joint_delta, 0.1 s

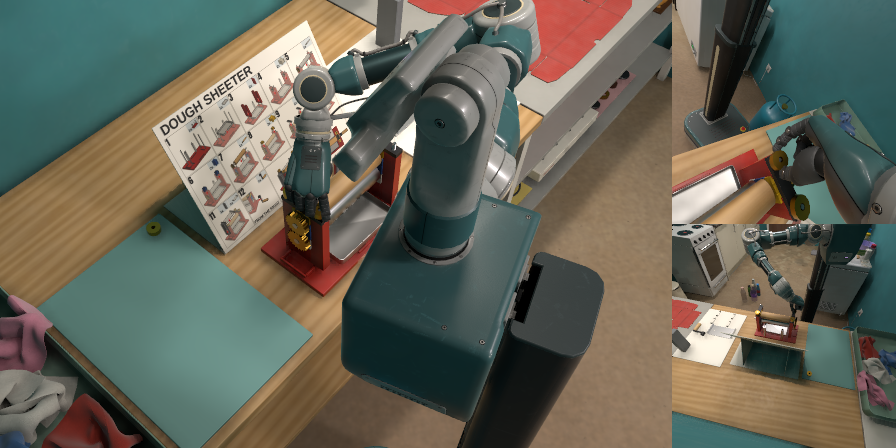R joints 30 84 -51 116 115 -69 -90, 319 -266 195, 0 0 -100, -32 95 0, 5, tips 2 33 125, 28 60 126, 6 45 69, -10 41 62, -22 41 56. Torso joints 843. Base. Camera -39 460 1220, 25 -55 -80, -91 -41 0

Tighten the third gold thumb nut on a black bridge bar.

R500500500500500500500495t511505498i493493497m500500499r500500500l500500500 B500500500
